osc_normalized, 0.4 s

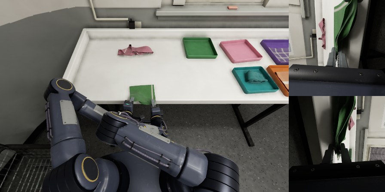R 485 -51 12, 96 11 -24, 24 3 97, 18. L 488 75 44, 94 -15 -31, -31 5 -95, 5. Base. Head 0 56. Camera 44 2 749, 56 0 -83, 0 -100 0

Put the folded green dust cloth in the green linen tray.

[-0.019, 0.013, 0.009, -0.003, 0.000, -0.013, 0.68, 0.000, 0.000, 0.000, 0.000, 0.000, 0.000, 0.96, 0.000, 0.000, 0.000, 0.000, 0.000]
